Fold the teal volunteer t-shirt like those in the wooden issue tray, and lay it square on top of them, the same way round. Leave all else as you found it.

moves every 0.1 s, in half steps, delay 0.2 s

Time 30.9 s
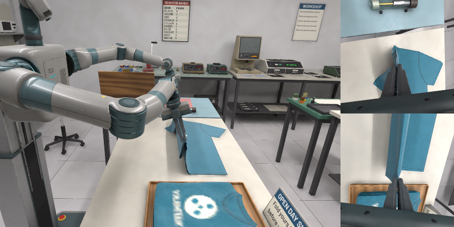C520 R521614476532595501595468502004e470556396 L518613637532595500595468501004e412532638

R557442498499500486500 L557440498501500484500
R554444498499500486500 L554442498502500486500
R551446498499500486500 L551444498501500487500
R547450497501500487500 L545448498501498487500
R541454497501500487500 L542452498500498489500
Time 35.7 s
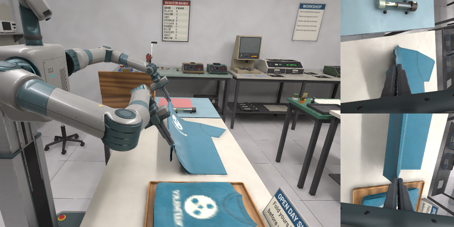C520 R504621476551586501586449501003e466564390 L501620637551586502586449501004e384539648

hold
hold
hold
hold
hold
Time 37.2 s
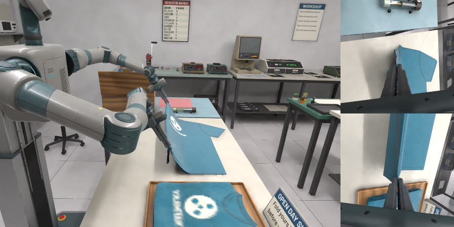C520 R501623476551586501586449501003e466566390 L498623637551586501586448502004e382540648

R445558498500500497500e487544502 L445556498500500497500
R440554497e489540503 L439552498
R435548497e489538503 L436546498500500497500
R432542497500500497500 L432540497500502497500
R429538497501500496500 L429538497501500496500
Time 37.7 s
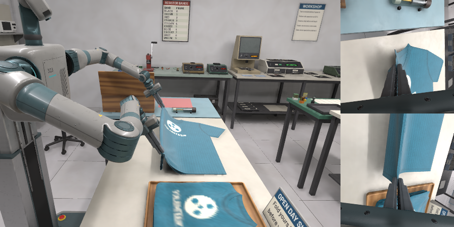C520 R492633476553585501585447501003e464573391 L489633637553585501585447502004e376542649

R431538498 L429536497
R432538497500500497500 L432536497500500497500
R435538497 L435538497
R436540498 L436538495
R436540498500500497500 L438538497500500497500
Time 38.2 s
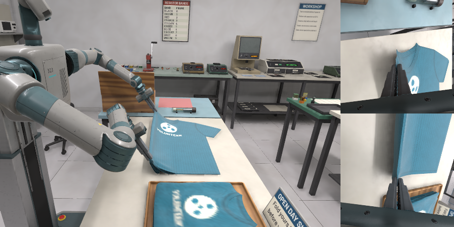C520 R477642475554584501584446501003e460584392 L474642637555584502584445501004e363544649

R438538497 L436536498
R438536497500500497500e482540516 L436536498500500497500
R438534497500500497500e484538518 L438534497
R439530498500500497500 L439530498500500497500
R439526498500500497500 L440526497500500494500e472494498
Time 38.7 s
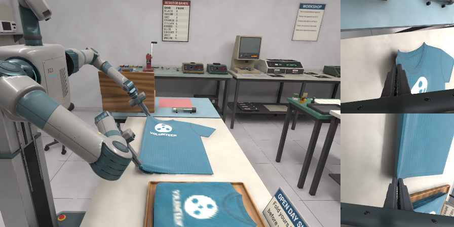C520 R466650475555583501583445501003e456592395 L462650636556583501583444501004e357543649

R440522497500500497500 L440520497
R446516496 L443516496
R460510499 L459508497
R477504498
hold
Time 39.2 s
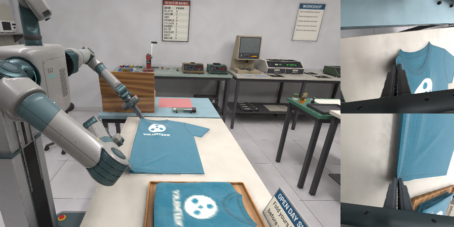C520 R454656475557582501582443501003e452600398 L450655636558582501582442501004e350543648

hold
hold
hold
hold
hold
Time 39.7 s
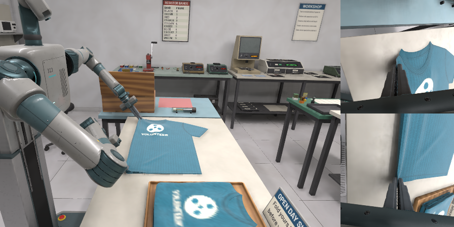C520 R451656475557582501582443501003e451601399 L448656636558582501582442501004e348542648

R500500497
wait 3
R499498499501500499515 L499498499500500500514
hold
hold
R499498499500500500497
hold
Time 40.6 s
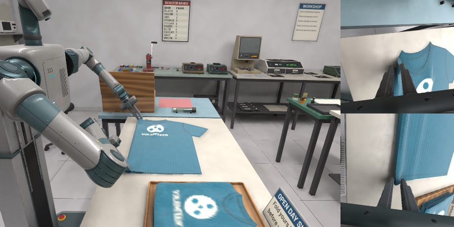C520 R451656475557582501582443501018e451601399 L448656636557582501582442501018e348542648

hold
R496498499 L497496497
R487494499499500501500 L486492498500500503500
R474490498500500503500 L474486498
R466480498500500506505 L463478499500500508500
R460472499499500510510 L460470499502500510508
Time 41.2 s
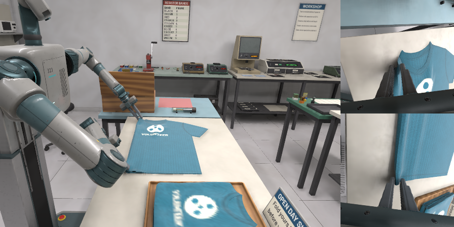C520 R451656475557582501582443501015e451601399 L447656636557582501582443501018e348542648

R463458499499500516500e515486516 L466458496501500514500
R474446498499500521513e532460516 L476446494501500520513
R497432500500500527500e555418508 L497430492500500527500
R519420504498500531511e573378497 L518420487500500533511
R545416504500500535500e578334480 L545414484499502537500
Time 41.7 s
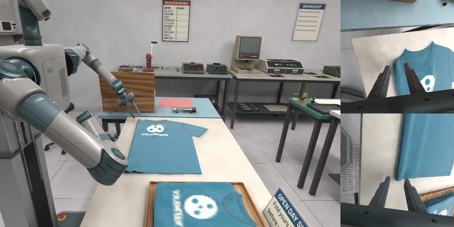C520 R444648475548587501587452502038e455597402 L440648636549587502587451502039e343534647

R567416507499500540500e572310466 L569416482499502540500
R590422509500502541500e549330456 L591424484499502540500
R605430513502502540500 L607432485497500538500
R615444514501502537500 L617446486499500537500
R622456512503500532500 L621456487500500533500
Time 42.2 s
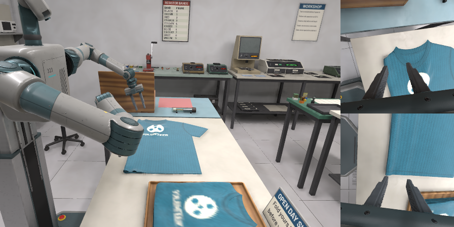C520 R454634476527596499596473502049e467570398 L450633634527596501596473501050e355536649

R625470512503500530500 L624468490501500528500
R621480508502500524500 L619480493501500525500
R585488505502500515500 L585488494
L545494495
hold
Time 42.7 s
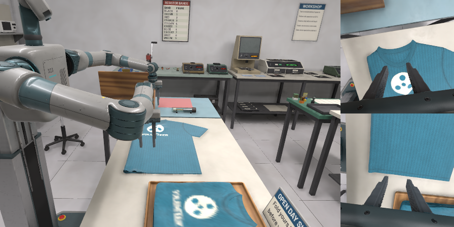C520 R479626479503600500600497502049e469557395 L476625633504600499600496501050e389546646

R499496499
hold
hold
hold
hold
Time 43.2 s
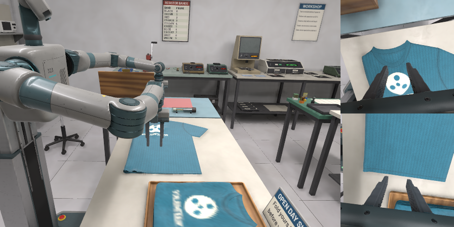C520 R484625480500600500600500502049e469557396 L481625632500600500600500501050e397548644

R499500499 L500500500
R499500499
hold
hold
hold
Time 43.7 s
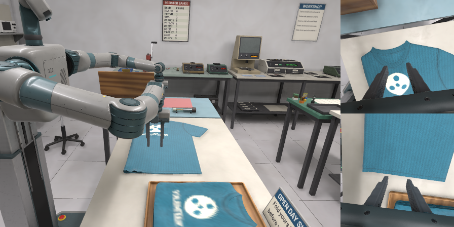C520 R485626480500600500600500502049e469557396 L482625632500600500600500501050e397548644

hold
R532504497 L533504503e540502486
R566512496 L565512509
R593528494 L592526512
R602542493 L598540512
R597554492 L592552512
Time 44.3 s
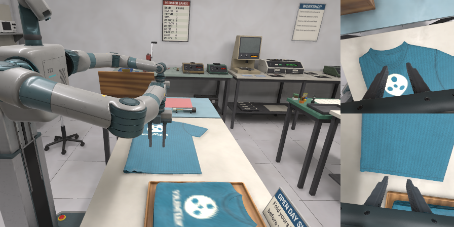C520 R489626480500600500600500502049e470557397 L486626633501600500600499501050e402548642

R587564491 L584562512
R573572492 L570570510
R559578492e500534538 L558576508
R544580494 L544578505
R531578496 L530578503
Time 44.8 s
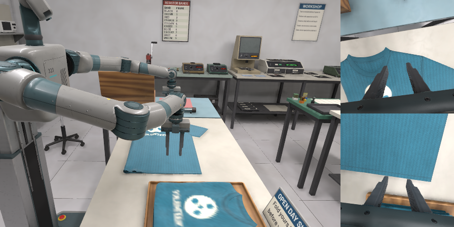C520 R510639479499600500600501502049e470563405 L506639636500600499600500501050e424557630

R515572498 L516574501
R506564497 L506564500
R501552499 L499552499
R499542499 L499540499
R499530499 L497530497
